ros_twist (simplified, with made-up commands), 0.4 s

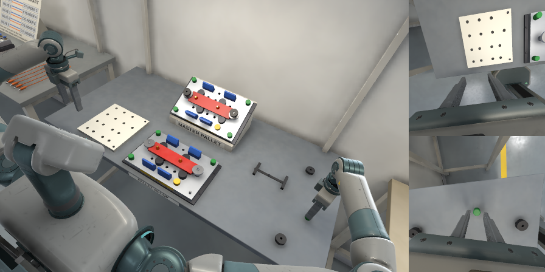R 593 -525 49, 0 1 -100, -97 26 0, 39. L 399 491 186, 0 0 -100, 0 -100 0, 66. Base. Camera -45 -347 867, 64 31 -71, 52 -85 9

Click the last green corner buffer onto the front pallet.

right_twist: {linear: {x: 0.000, y: 0.002, z: -0.002}, angular: {x: 0.00, y: 0.00, z: 0.00}}
right_gripper: {position: 0.039}
left_twist: {linear: {x: 0.000, y: 0.000, z: 0.000}, angular: {x: 0.00, y: 0.00, z: 0.00}}
left_gripper: {position: 0.066}
cmd_vel: {linear: {x: 0.000, y: 0.000}, angular: {z: 0.000}}
